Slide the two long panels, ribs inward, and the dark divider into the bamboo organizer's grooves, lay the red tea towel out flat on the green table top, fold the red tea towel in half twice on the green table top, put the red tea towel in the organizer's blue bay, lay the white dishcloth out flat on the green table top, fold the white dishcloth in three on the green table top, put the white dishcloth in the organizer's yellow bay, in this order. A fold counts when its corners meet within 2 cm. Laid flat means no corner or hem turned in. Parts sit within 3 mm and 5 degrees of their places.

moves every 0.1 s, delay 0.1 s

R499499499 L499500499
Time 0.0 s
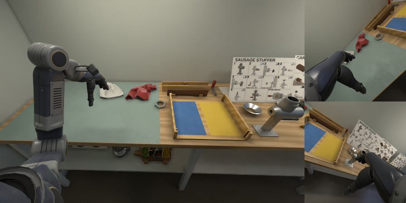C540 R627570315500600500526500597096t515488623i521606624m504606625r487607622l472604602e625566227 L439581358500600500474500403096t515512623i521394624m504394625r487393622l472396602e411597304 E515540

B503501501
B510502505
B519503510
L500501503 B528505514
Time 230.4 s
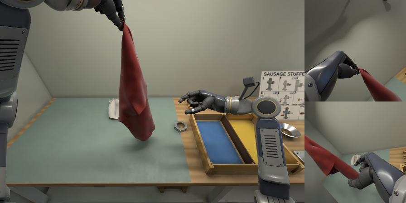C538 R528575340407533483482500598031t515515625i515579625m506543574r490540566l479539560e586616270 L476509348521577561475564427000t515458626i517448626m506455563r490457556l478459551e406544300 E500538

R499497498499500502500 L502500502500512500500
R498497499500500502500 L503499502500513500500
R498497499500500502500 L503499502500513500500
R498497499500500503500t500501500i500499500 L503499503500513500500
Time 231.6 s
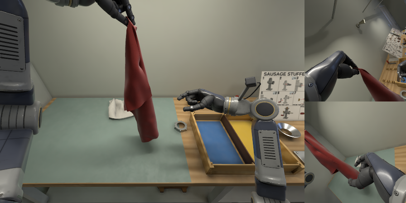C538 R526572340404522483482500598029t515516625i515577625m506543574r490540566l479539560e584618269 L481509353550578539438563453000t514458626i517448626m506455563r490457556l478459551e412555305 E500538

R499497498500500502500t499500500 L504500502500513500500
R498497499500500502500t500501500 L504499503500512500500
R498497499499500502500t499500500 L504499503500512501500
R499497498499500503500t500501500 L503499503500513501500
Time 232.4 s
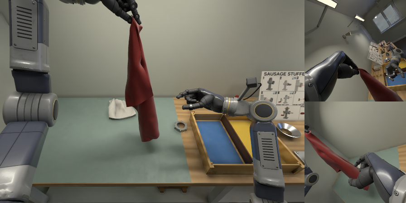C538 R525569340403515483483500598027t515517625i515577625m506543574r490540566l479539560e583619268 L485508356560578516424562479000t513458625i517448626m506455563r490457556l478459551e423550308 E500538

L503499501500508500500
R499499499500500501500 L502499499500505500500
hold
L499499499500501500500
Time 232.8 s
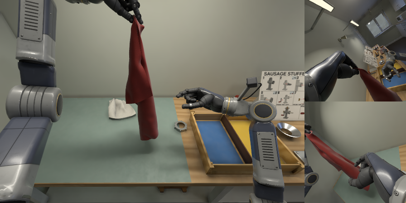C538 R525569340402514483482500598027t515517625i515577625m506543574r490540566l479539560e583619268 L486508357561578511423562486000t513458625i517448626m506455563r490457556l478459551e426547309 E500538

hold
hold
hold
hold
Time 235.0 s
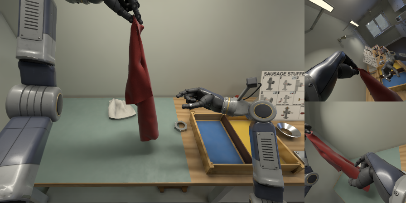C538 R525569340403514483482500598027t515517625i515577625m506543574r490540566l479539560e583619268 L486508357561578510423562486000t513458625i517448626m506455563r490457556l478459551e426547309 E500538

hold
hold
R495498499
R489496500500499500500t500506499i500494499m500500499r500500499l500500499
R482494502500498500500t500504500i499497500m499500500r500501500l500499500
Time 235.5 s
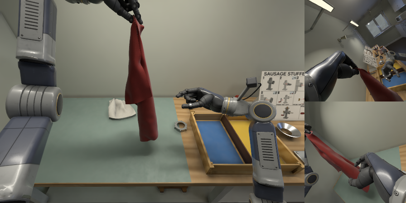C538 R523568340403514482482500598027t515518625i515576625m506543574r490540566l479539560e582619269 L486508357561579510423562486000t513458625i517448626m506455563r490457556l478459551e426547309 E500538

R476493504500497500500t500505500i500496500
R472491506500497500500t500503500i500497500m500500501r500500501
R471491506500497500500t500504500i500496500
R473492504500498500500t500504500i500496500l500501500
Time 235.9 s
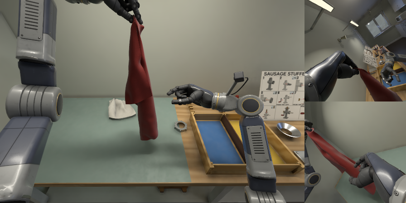C538 R513565342403514478478500597019t515523624i515571625m506543574r490540566l479538560e581616276 L486508357561579510423562486000t513458625i517448626m506455563r490457556l478459551e426547309 E500538

R476494503500499500500t500504500i500496500
R480496500500499500500t500504500i500496500
R483499497i500496500
R485500496t500504499i500496499m500500499r500500499e498500501
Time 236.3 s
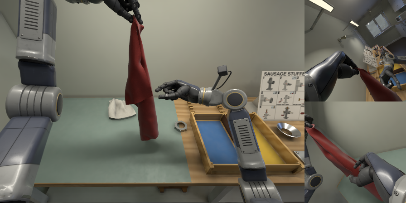C538 R502563343404514475475500597011t515529624i515566625m506543574r490540566l479539560e578614280 L486508357561578510423562486000t513458625i517448626m506455563r490457556l478459551e426547308 E500538

R487500495t501512497i501489497m500500497r500500497l500500498
R489500495t500501500i500499500m500501500r500500499l501500500
R490501496t500505499i500495499m500500499r500500499l500500499
R492501497t499497501i499503501m500500502r500500501l500500501
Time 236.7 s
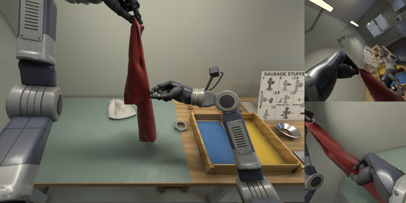C538 R497564342404514476475500597003t516534623i516561624m506544573r490540565l479539559e577614280 L486509357561578510423562486000t513458625i517448626m506455563r490457556l478459551e426547309 E500538

R495501497t499495501i499503501r500500501
hold
R499499498t500496501
hold
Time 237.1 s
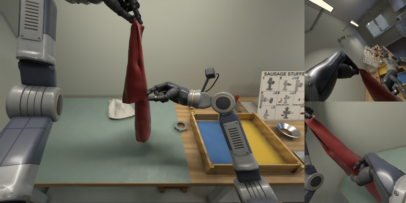C538 R495564341404514476475500597008t515530624i515564625m506543574r490540566l479539560e576615280 L486509357561578510423562486000t513458625i517448626m506455563r490457556l478459551e426547309 E500538

hold
hold
hold
hold
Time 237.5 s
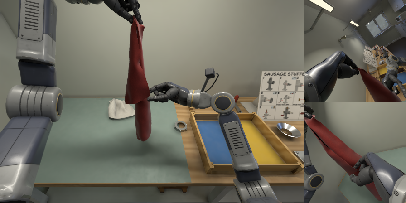C538 R495564341404514476475500597009t515529625i515564625m506543574r490540566l479539560e576615280 L486509357561578510423562486000t513458625i517448626m506455563r490457556l478459551e426547309 E500538

hold
hold
hold
hold
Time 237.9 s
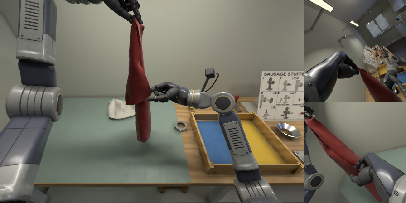C538 R495564341404514476475500597009t515529625i515564625m506543574r490540566l479539560e576615280 L486509357561578510423562486000t513458625i517448626m506455563r490457556l478459551e426547309 E500538

hold
hold
hold
hold
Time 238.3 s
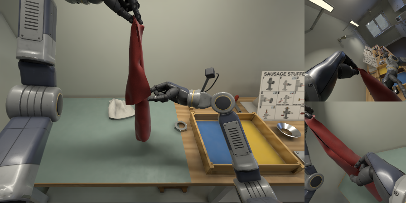C538 R495564341404514476475500597009t515529625i515564625m506543574r490540566l479539560e576615280 L486509357561578510423562486000t513458625i517448626m506455563r490457556l478459551e426547309 E500538

hold
hold
hold
hold
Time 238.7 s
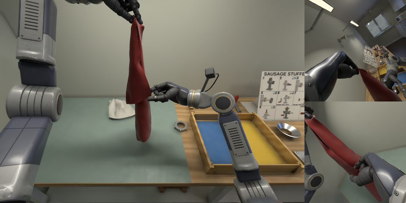C538 R495564341404514476475500597009t515529625i515564625m506543574r490540566l479539560e576615280 L486509357561578510423562486000t513458625i517448626m506455563r490457556l478459551e426547309 E500538

hold
hold
hold
hold
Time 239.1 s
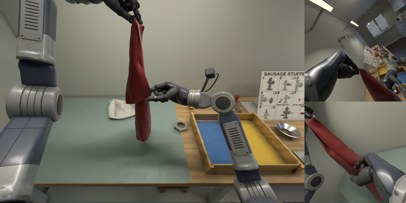C538 R495564341404514476475500597009t515529625i515564625m506543574r490540566l479539560e576615280 L486509357561578510423562486000t513458625i517448626m506455563r490457556l478459551e426547309 E500538

hold
hold
hold
hold
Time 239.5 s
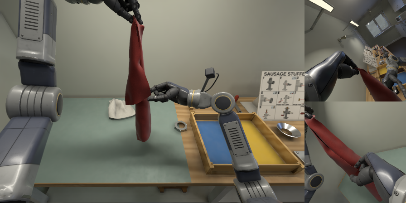C538 R495564341404514476475500597009t515529625i515564625m506543574r490540566l479539560e576615280 L486509357561578510423562486000t513458625i517448626m506455563r490457556l478459551e426547309 E500538

hold
hold
hold
hold
hold
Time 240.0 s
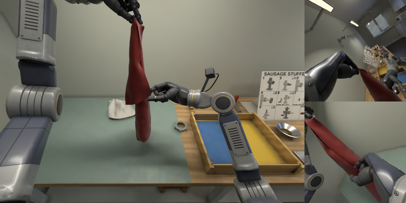C538 R495564341404514476475500597009t515529625i515564625m506543574r490540566l479539560e576615280 L486509357561578510423562486000t513458625i517448626m506455563r490457556l478459551e426547309 E500538

hold
hold
hold
hold
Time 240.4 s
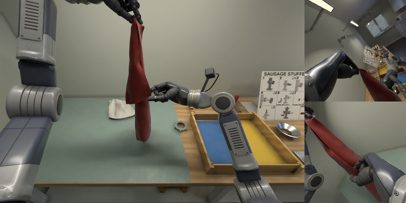C538 R495564341404514476475500597009t515529625i515564625m506543574r490540566l479539560e576615280 L486509357561578510423562486000t513458625i517448626m506455563r490457556l478459551e426547309 E500538

hold
Rt500502500
Rt500504499i500498499
Rt501511497i501491498m500500498r500500499l500500498
Rt500503499i500498500m500500499r500500501l501500500
Rt501509498i501492498m500500498r500500499l500500499
Rt501515495i502487495m500500497r500500497l500500497
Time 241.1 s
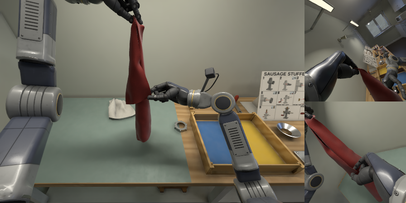C538 R495564341404514476475500597000t515537623i516558624m506543573r490540566l479539559e576615280 L486509357561578510423562486000t513458625i517448626m506455563r490457556l478459551e426547309 E500538

Rt500499500i500499500m500500501r499500500l500500501
Rt500505498i501494498m499500500r500500499l501500500
Rt502516493i503483493m500500498r500501498l500501498
Rt503523490i505478489r500500497l501500497
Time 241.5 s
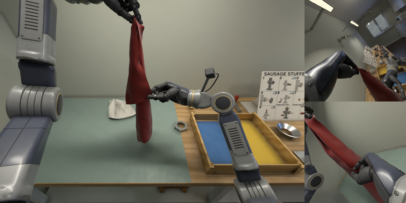C538 R495564341404514476475500597000t516540622i517554623m506543572r490540564l479539558e576615280 L486509357561578510423562486000t513458625i517448626m506455563r490457556l478459551e426547309 E500538

Rt502521491i504480490m500500497r500500497l500500498
Rt502522489i504479489m500500497r500500497l500500498
Rm500500497l500500498
Rt503522489i505478488m500500497r500501497l501501498
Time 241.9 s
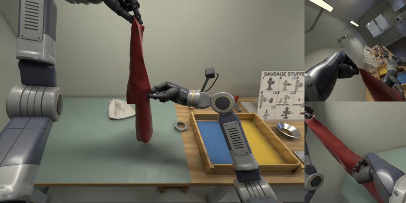C538 R495564341404514476475500597000t516543621i517551623m506544568r490540560l479540555e576615280 L486509357561578510423562486000t513458625i517448626m506455563r490457556l478459551e426547309 E500538

Rm500500497r500501497l500501498
Ri505477488m500500497l500501498
Rt503523489r500501498l500501498
Rm500501498
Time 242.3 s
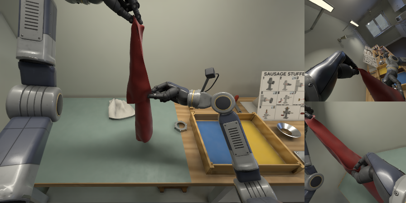C538 R495564341404514476475500597000t516543622i517551623m506544564r490541557l478541552e576615280 L486509357561578510423562486000t513458625i517448626m506455563r490457556l478459551e426547309 E500538

Rt503524488i505477487r500501499
Ri505476487r499501499
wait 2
R501497497t503525488 L500500499
R502494495501501499500r500501500 L501500500501499500500
R503490491502502497500 L504501502501497500500
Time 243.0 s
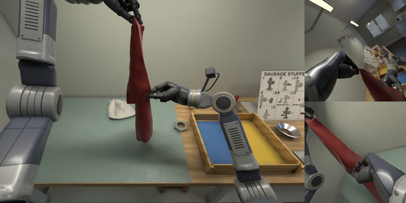C538 R496563341404515476476500597000t516544622i517551623m506545563r490543556l478542551e577614280 L486509357561578511423562486000t513458625i517448626m506455563r490457556l478459551e426548309 E500538

R504487487503502496500t503525487i505475486 L506502503500496500500
R505484485503502495500 L506503503500496500500
R505483484503502495500 L505503503500496499500
R505483484504502495500 L505503503500496499500e497505500
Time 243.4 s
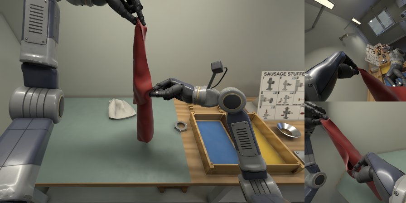C538 R498557335405522480479497598000t516544622i517551624m506545563r490543556l478542551e580611283 L489510360561578515424562481000t513458625i517448626m506455563r490457556l478459551e426550309 E500538

R505484484504502495500 L505503503500496499500
R505483484503502495500 L505503503500495499500
R505482485503502495500 L506503503501495500500
R505482486504503495500e513480509 L508504504501495500500
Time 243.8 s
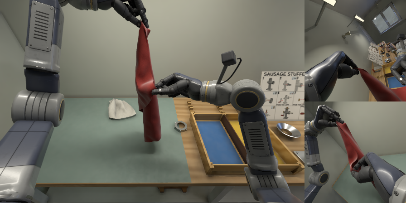C538 R500550329406531485482493598000t516544622i517551624m506545563r490543556l478542551e585604286 L491512362560578519426563476000t513458625i517448626m506455563r490457556l478459551e425552309 E500538

R505481486505504494500 L510506504500495499500
R505480487505505493500 L511507504500495499500
R504479487504505493500 L510507504500495500500
R504479487504504494500 L509507504500495500500
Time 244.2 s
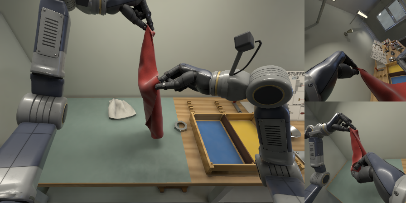C538 R502542324409541494488488599000t516544622i517551624m506545563r490543556l478542551e590592290 L496515364559577524428563471000t513458625i517448626m506455563r490457556l478459551e426555310 E500538

R504479487505504494500 L510506504501495499500
R504479487505504493500 L511506504501495499500
R505479487505505493500 L511507504500495500500
R504479487505505493500 L510507505500495500500
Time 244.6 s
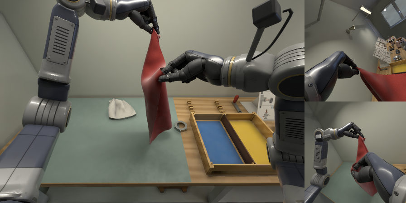C538 R505533319413550504494482598000t516544622i517551624m506545563r490543556l478542551e594578294 L500518367557577529431564466000t513458625i517448626m506455563r490457556l478459551e427558310 E500538

R504479487504504494500 L510506504500495499500
R504479488504504494500 L510506504500495499500
R504480488504504494500e506465498 L509505504501495500500
R502485490503503495500 L507503503
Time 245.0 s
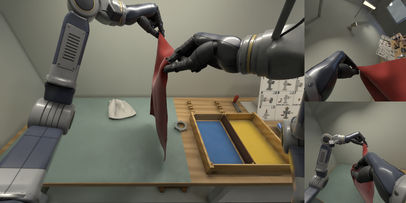C538 R507524314419557513498476597000t516543622i517551624m506545563r490543556l478542551e597562295 L505521370555577533434564461000t513458625i517448626m506455563r490457556l478459551e429560310 E500538

R501491493502502497500 L504502501500498500500
R500496496501501499500
L500500499
hold
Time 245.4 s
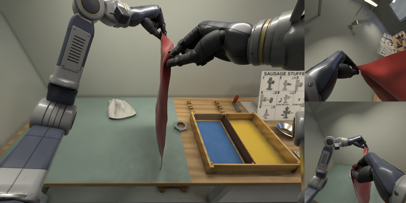C538 R507522313421559515500474597000t516543622i517551624m506545563r490543556l478542551e597557294 L506521371555577534435564460000t513458625i517448626m506455563r490457556l478459551e429561311 E500538

hold
hold
hold
hold
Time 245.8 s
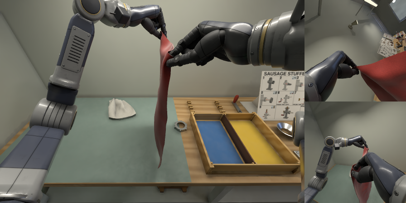C538 R507522313421559515500474597000t516543622i517551624m506545563r490543556l478542551e597557294 L506521371555577534435564460000t513458625i517448626m506455563r490457556l478459551e429561311 E500538

hold
hold
hold
hold
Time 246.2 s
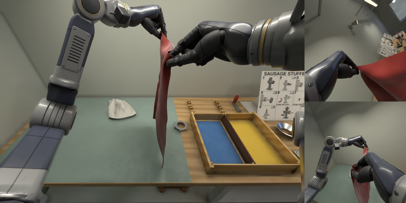C538 R507522313421559515499474597000t516543622i517551624m506545563r490543556l478542551e597557294 L506521371555577534435564460000t513458625i517448626m506455563r490457556l478459551e429561310 E500538

hold
hold
hold
hold
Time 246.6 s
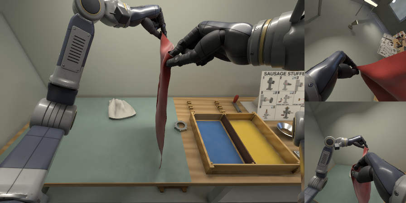C538 R507522313421559515499474597000t516543622i517551624m506545563r490543556l478542551e597557294 L506521371555577534435564460000t513458625i517448626m506455563r490457556l478459551e429561310 E500538

hold
hold
hold
hold
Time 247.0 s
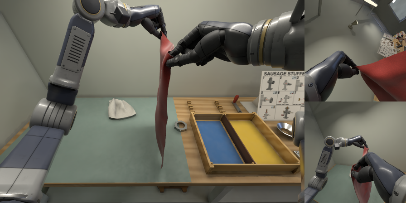C538 R507522313421559515500474597000t516543622i517551624m506545563r490543556l478542551e597557294 L506521371555577534435564460000t513458625i517448626m506455563r490457556l478459551e429561310 E500538

hold
hold
hold
hold
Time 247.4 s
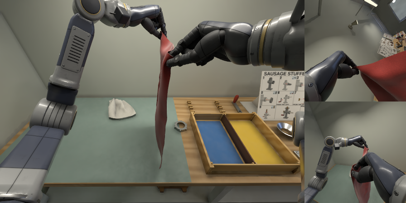C538 R507522313421559515499474597000t516543622i517551624m506545563r490543556l478542551e597557294 L506521371555577534435564460000t513458625i517448626m506455563r490457556l478459551e429561310 E500538

hold
hold
hold
hold
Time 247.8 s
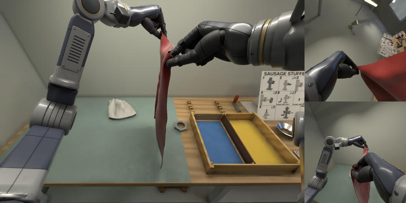C538 R507522313421559515499474597000t516543622i517551624m506545563r490543556l478542551e597557294 L506521371555577534435564460000t513458625i517448626m506455563r490457556l478459551e429561310 E500538

hold
hold
hold
hold
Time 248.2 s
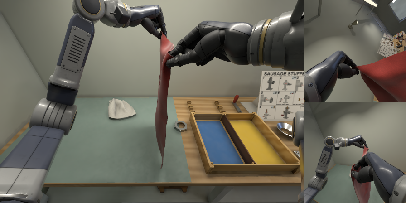C538 R507522313421559515499474597000t516543622i517551624m506545563r490543556l478542551e597557294 L506521371555577534435564460000t513458625i517448626m506455563r490457556l478459551e429561310 E500538

hold
hold
hold
hold
R501499499 L500499498
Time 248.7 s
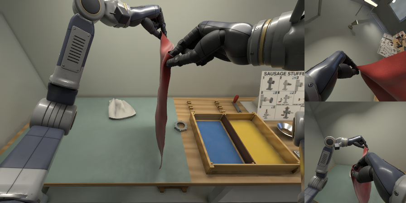C538 R507522313421559515499474597000t516543622i517551624m506545563r490543556l478542551e597557294 L506521371555577534435564460000t513458625i517448626m506455563r490457556l478459551e429561310 E500538

R503499499 L502499498 B500502500
R504499499 L505499499 B500505500
R505499499 L506499499 B500507500
R506499499 L506499499 B499508501
